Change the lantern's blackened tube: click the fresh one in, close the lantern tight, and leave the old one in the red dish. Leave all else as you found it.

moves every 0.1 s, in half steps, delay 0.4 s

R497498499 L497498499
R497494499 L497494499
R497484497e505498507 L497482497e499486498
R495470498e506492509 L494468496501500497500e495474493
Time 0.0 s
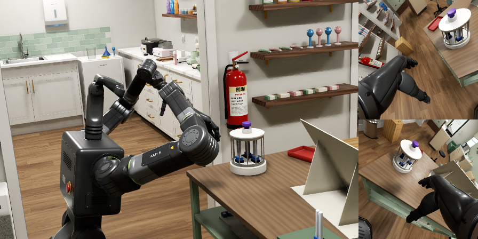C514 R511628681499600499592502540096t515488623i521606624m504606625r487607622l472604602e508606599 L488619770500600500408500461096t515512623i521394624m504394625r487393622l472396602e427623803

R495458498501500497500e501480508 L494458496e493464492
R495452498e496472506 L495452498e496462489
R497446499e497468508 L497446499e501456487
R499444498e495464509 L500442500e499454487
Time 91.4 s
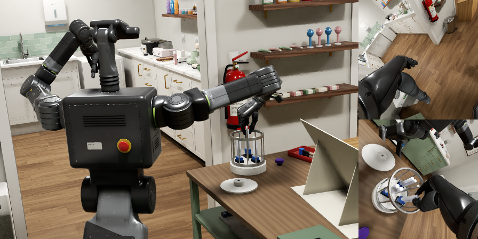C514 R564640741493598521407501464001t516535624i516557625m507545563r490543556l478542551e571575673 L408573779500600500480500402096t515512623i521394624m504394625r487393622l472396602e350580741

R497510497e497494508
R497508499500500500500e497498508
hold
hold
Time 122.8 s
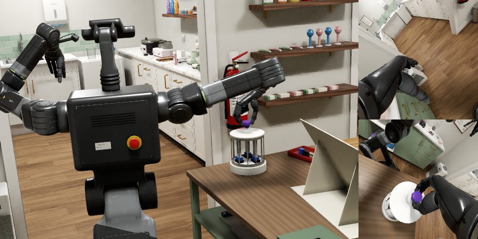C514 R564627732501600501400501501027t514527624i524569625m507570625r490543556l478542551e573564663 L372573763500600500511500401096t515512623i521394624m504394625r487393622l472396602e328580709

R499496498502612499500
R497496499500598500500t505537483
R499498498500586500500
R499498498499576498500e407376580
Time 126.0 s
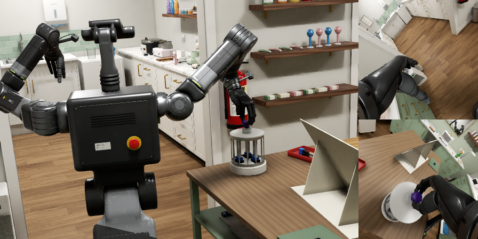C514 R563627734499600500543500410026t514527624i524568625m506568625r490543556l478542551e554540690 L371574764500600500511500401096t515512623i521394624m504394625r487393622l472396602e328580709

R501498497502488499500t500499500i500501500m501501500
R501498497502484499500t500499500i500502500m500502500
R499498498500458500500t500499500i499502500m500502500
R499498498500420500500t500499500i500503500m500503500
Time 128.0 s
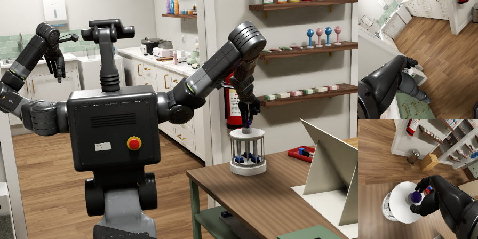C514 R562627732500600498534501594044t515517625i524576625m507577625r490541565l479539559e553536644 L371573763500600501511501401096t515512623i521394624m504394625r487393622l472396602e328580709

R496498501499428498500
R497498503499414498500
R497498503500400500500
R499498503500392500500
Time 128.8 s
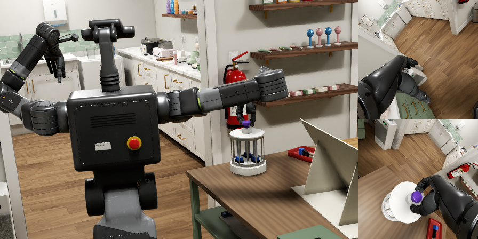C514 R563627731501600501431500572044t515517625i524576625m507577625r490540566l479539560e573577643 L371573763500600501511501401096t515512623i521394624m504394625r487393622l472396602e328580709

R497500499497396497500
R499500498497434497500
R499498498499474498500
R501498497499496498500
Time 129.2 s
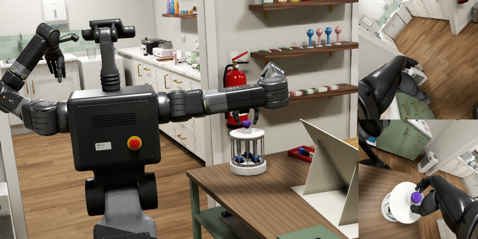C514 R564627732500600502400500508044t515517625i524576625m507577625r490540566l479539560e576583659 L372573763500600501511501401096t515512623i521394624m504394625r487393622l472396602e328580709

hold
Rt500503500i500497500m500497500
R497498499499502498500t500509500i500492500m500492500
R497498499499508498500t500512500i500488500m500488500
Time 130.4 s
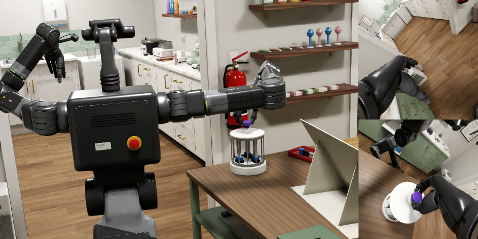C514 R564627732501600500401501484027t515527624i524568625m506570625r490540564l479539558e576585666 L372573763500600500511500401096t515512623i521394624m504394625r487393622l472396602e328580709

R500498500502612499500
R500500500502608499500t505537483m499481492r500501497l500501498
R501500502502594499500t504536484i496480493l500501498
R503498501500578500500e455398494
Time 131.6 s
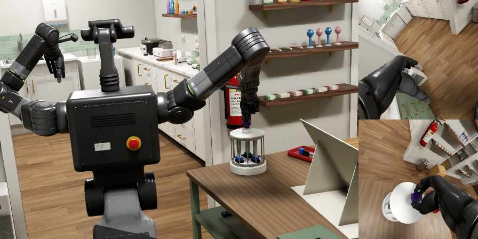C514 R561627732501600499519501598025t516527624i525568625m505568625r490542556l478541551e554537642 L371573763500600501511501401096t515512623i521394624m504394625r487393622l472396602e328580709

R504500499499582498500m499484494e528524528
R504500499499596498500e519508564
R504500500499608498500e512500590
R504502500499612498500t501532487e505500606
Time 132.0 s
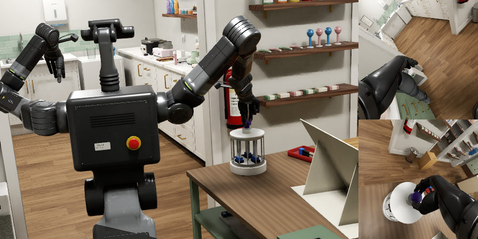C514 R561627732500600499546501589026t515527624i525567625m507569625r490543556l478541551e551532647 L371573763500600500511500401096t515512623i521394624m504394625r487393622l472396602e328580709

R504502499498614501500e498502608
R503500497498616501500i498484495e492504604
R503502497498616501500e488510595
R502502495498614501500e488514580
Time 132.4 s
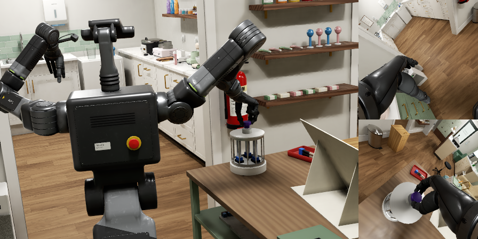C514 R561627733499600499591501541026t516527624i524567625m506568625r490543556l478541551e556535658 L371573763500600501511501401096t515512623i521394624m504394625r487393622l472396602e328580709

R502502495498614501500m500486494e490518568
R500502496498588501500
R500502494499546503500t504532488i497485495
hold
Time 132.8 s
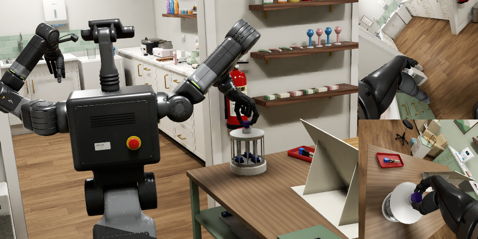C514 R562627734499600500592501460026t515526624i524566625m506568625r490543556l478541551e554536679 L371574764500600500511500401096t515512623i521394624m504394625r487393622l472396602e328580709

hold
hold
R499500496498496501500t502517495i499492498m500493498
R500500496498486501500t499500500i500499500m500499500
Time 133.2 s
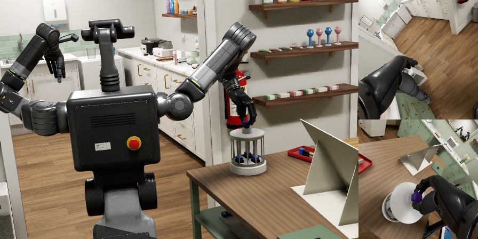C514 R563627734499600501552501414026t514526624i524566625m506568625r490543556l478541551e553539689 L371574764500600500511500401096t515512623i521394624m504394625r487393622l472396602e328580709

R500502496500450500500t500499500i500501500m500501500
R500500496501414502500t500499500i500502500m500502500
R499500496501392502500t500500499i500503500m500503500
R499500496498388501500t498499499i500503500m500503500e513488424
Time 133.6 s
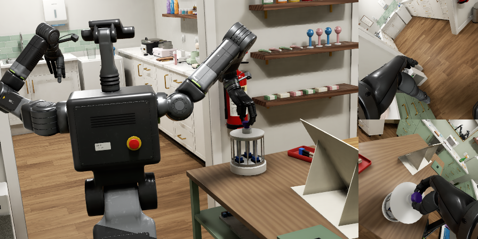C514 R563627734499600500552501415026t515526624i524566625m506568625r490543556l478541551e553539689 L371573764500600500511500401096t515512623i521394624m504394625r487393622l472396602e328580709

R497500497500386500500t498493499i500508500m500508500r500498504l500499502e510490412
R497498497500384500500t498494500i500506500m500506500l501498505e509496398
R497498497500386500500t500496500i500504500m500503500r500498507l500499504e504502391
R497498497500388500500t501500500r500500504e497504394
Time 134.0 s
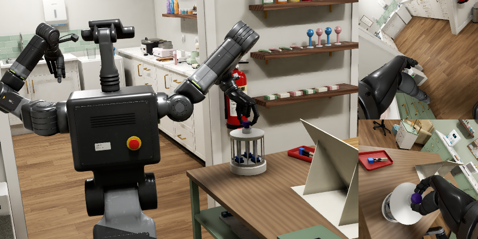C514 R563628734499600500589501454033t516521624i524568625m506570625r490543556l478541551e555537680 L371574764500600500511500401096t515512623i521394624m504394625r487393622l472396602e328580709

R497498499500396500500t501502500i500501500r500500503l500500502e490504409
R497498499500402500500r500500502e484496433
R498498501502416499500r500500502e479486463
R500496500502436499500r500500502l500500502e478480487
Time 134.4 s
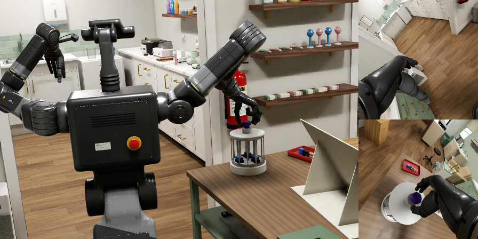C514 R562628733499600499594502534046t514515624i524575625m506577625r490541561l478540555e556536660 L371573763500600500511500401096t515512623i521394624m504394625r487393622l472396602e328580709

R501496502502450499500e495500487
R503494501502456499500r500499501e527540464
R501496502500456500500l501500501e548578447
R500500500500448500500l501499501
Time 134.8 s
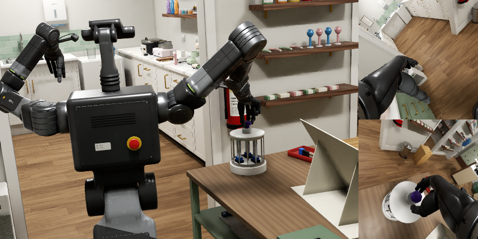C514 R562628732500600498544502590044t515517624i524576625m506576625r490541564l478540557e552534646 L372573763500600501511501401096t515512623i521394624m504394625r487393622l472396602e328580709

R499502498500438500500
R498498501500432500500
R496498501499424498500
R496498501499410498500
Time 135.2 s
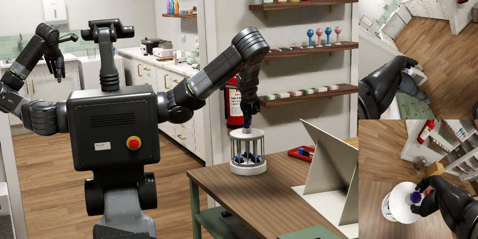C514 R562627732501600499516501599044t515517624i524576625m506576625r490540566l478540559e557542639 L371573763500600501511500401096t515512623i521394624m504394625r487393622l472396602e328580709

R497498503499396498500
R497498503500388500500
R499498503500388500500
R498498501499386498500
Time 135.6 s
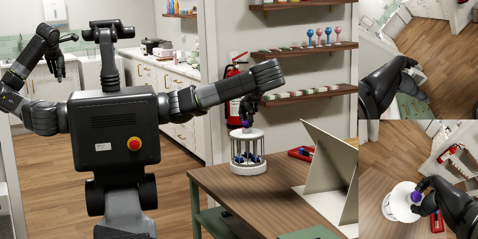C514 R563628731501600499468501595044t515517624i524576625m506576625r490540566l479539560e567565634 L372573763500600501511501401096t515512623i521394624m504394625r487393622l472396602e328580709

R497500499499388498500
R497500499497386499500
R500500500497402497500
R500500500499444496500
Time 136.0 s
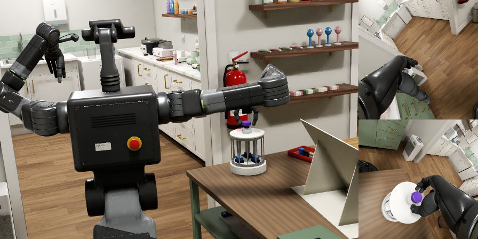C514 R563628732501600501410500543044t515517624i524576625m506576625r490540566l479539560e575579649 L372573763500600501511501401096t515512623i521394624m504394625r487393622l472396602e328580709

R501500497499480498500
hold
hold
hold
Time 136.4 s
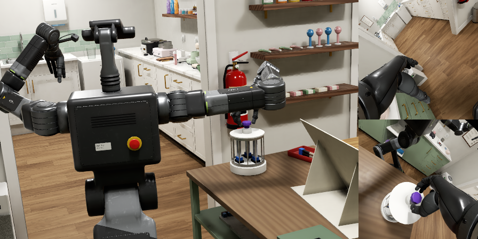C514 R564627732499600502406500466044t515517624i524576625m506576625r490540566l479539560e576587670 L371573763500600501511500401096t515512623i521394624m504394625r487393622l472396602e328580709

hold
hold
R498500501
hold
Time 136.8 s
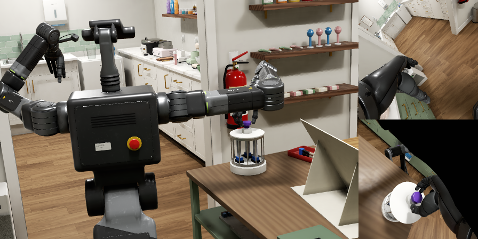C514 R564628732500600502409500458044t515517624i524576625m506576625r490540566l479539560e576587672 L371573763500600501511500401096t515512623i521394624m504394625r487393622l472396602e328580709

R497498499
hold
Ri500499500
R497498499499502498500t500506500i500494500m500494500
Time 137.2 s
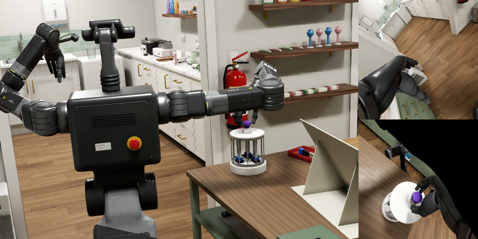C514 R564628732500600501409501458044t515517624i524576625m506576625r490540566l479539560e576587672 L371573763500600500511500401096t515512623i521394624m504394625r487393622l472396602e328580709

R497498499499504498500t500511500i500488500m500489500
R499498498500518500500t500511500i500489500m500489500
R499498498500538500500t500506500i499500500m501500500
R499498498500554500500t501511497i498495498m500495497r500500499l500500499
R499498498500560500500t504526491i498487496m500487494r500500497l500500497
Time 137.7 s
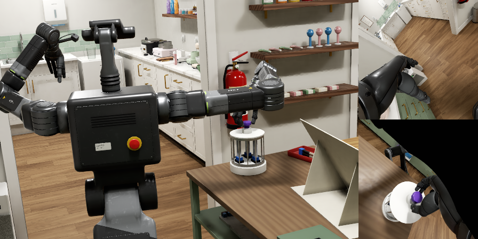C514 R564628732501600501409501459033t515523624i524570625m506571625r490540566l479539560e576587672 L371573763500600500511500401096t515512623i521394624m504394625r487393622l472396602e328580709

R497498499502576499500t506537484i498479493m499480492l501500497
R497498499502598499500r500500497
R497496499502610499500t505537484i496478493m499479492r500500497l501501497
R499498498500614500500
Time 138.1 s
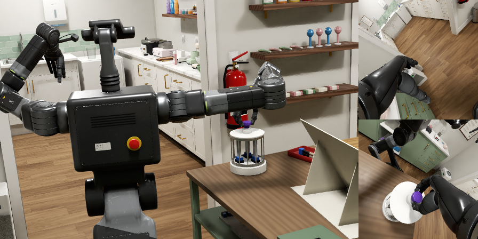C514 R564628732501600500401501487029t514526624i524569625m506570625r490540565l479539559e576585667 L371573763500600500511500401096t515512623i521394624m504394625r487393622l472396602e328580709

R500498500500612500500r500500497l500500498
R500498500502612499500r500501497l500500498
R500498500502598499500
R503498501502582499500e460414481
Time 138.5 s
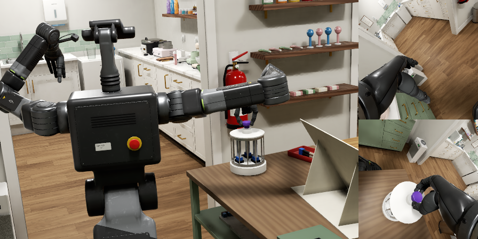C514 R563628731502600500416502555027t515527624i524568625m506569625r490540561l479539555e574577649 L371573763500600501511501401096t515512623i521394624m504394625r487393622l472396602e328580709

R503498501502572499500t504536485m499481492r500501498l500501499
R503498501501564497500t503535485i498479493
R502498499499554498500
R502498499500546500500t502534486i497480494m500483493r499501499l500501499e443404557
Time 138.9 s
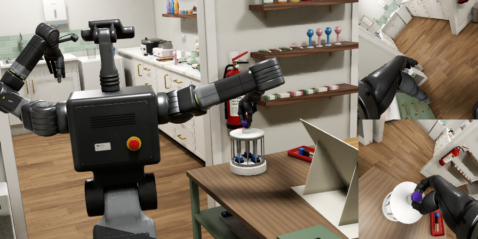C514 R562628731501600499477501597027t516527624i524568625m506568625r490541558l479540553e567563635 L371573763500600501511501401096t515512623i521394624m504394625r487393622l472396602e328580709

R502498499500542500500t501533486e466446539
R502500499500542500500i497481494r499501499e499494509
R502500499499546498500t501533487r500501499e523528493
R502498499499564498500t502532487i497482494m500484494e530532505
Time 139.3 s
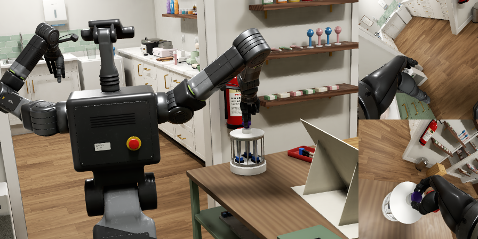C514 R562628732500600499520501598026t517527624i525568625m505568625r490541557l479541552e556541641 L371573763500600501511501401096t515512623i521394624m504394625r487393622l472396602e328580709

R502498499499584498500e527522535
R502500499499598498500e522510567
R502500499500606500500e519506591
R502498499500612500500t501531488i497483494m500485494e515508604
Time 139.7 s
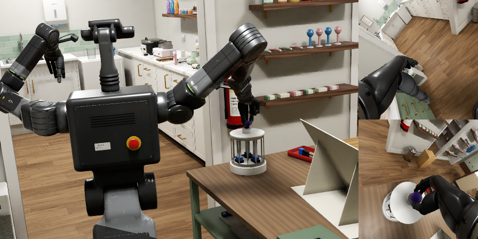C514 R561628732500600498551501586026t516526624i525567625m506568625r490543556l478542551e554537644 L371574763500600501511500401096t515512623i521394624m504394625r487393622l472396602e328580709

R504498499500614500500e508512607
R503498497498614501500e499514601
R501498497498614501500t503533487i498484495m500485494e484500595
R501498497498614501500e477498584
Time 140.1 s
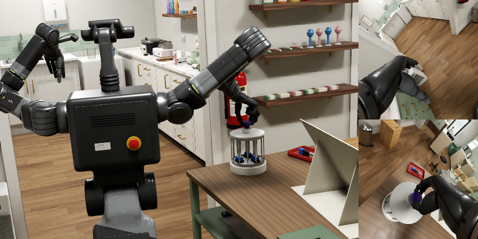C514 R561628733499600499595501530026t516526624i524567625m506568625r490543556l478542551e559540657 L371573763500600501511501401096t515512623i521394624m504394625r487393622l472396602e328580709

R500498496498614501500t503535487i498484495e482506569
R500498496500590500500
R500498496500546500500
Rt504533487
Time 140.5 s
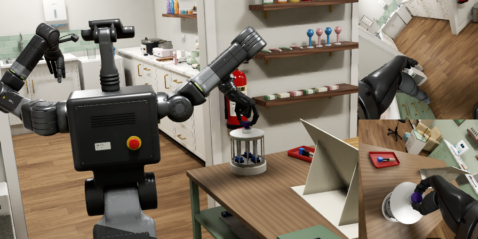C514 R562628734499600500586501450026t515525624i524566625m506567625r490543556l478542551e559542678 L371574764500600500511500401096t515512623i521394624m504394625r487393622l472396602e328580709

hold
R499498496t506532488i497486496
R499498496501498502500t503517495i499493498m500492497
R499498496501494502500t499500500i500499500m500499500
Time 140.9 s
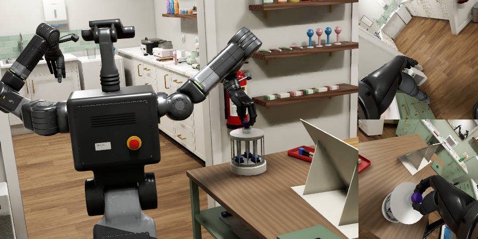C514 R563628734500600500551500414026t513525624i524566625m506568625r490543556l478542551e557543688 L371574764500600500511500401096t515512623i521394624m504394625r487393622l472396602e328580709

R499498496500490500500t499499500i500501500m500501500
R499498498500484500500t499499500i500502500m500502500
R497498499500460500500t499500500i500502500m500503500
R497498499500424500500t499499500i500503500m500503500
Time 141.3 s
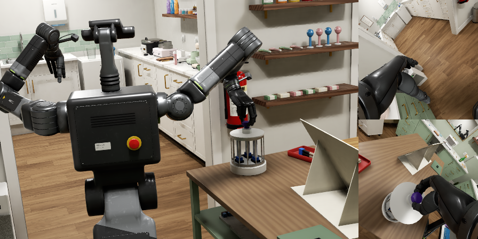C514 R563628734499600500552501414027t514524624i525566625m506567625r490543556l478542551e557543688 L371573764500600500511500401096t515512623i521394624m504394625r487393622l472396602e328580709

R497498497500400500500t500493499i500508500m500508500r500499504l500500502
R499498496500390500500t501493499i499507500m500506500r500499503l500499503
R499498496500388500500t502497500i499505500r500498506l501498506e510492412
R497496497500390500500r500499504e502490402
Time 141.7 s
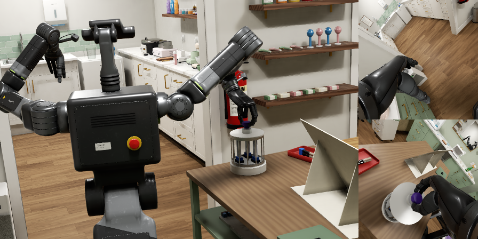C514 R563628734499600500570501428033t513521624i525568625m506570625r490543556l478542551e557542686 L371574764500600500511500401096t515512623i521394624m504394625r487393622l472396602e328580709

R497496499500390500500l500500503e496492396
R497498499500390500500t501501500r500500502l500500502e490494392
R499498498500396500500r500500502l500500502e484496405
R499496498502406499500t500501500r500500502e482494427
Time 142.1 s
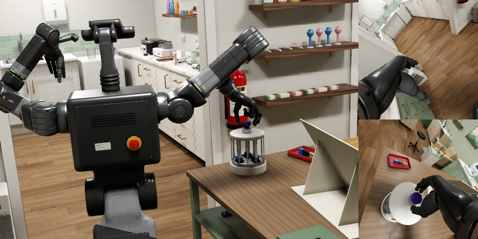C514 R562628733499600499600501501046t514516624i524576625m506577625r490541561l479540556e560541670 L371573763500600500511500401096t515512623i521394624m504394625r487393622l472396602e328580709

R499496498500416500500r500500502e478486455
R500498500500430500500e471470486
R501496502503446501500e478476500
R503494503502454499500e507516480
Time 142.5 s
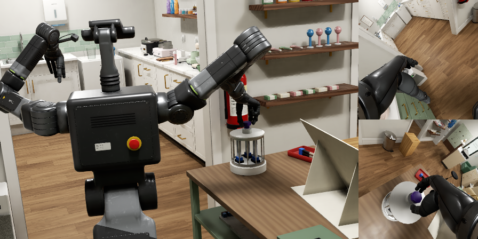C514 R562628732500600498570502572045t515517624i524576625m506577625r490541564l479540559e558540649 L371573763500600500511500401096t515512623i521394624m504394625r487393622l472396602e328580709

R503496503502456499500e540568454
R500500500500454500500e551596450
R501498497500446500500
R499500498499434498500
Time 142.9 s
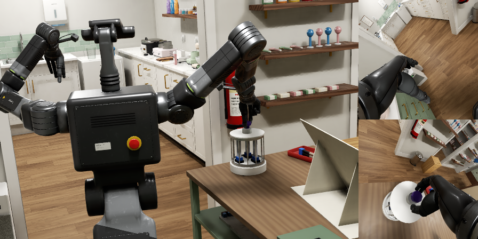C514 R562628732500600499529501596044t515517624i524576625m506577625r490541565l479540559e553536644 L371573763500600501511501401096t515512623i521394624m504394625r487393622l472396602e328580709

R496498501499426498500
R495498504499416498500
R497498503500402500500
R499498503500392500500
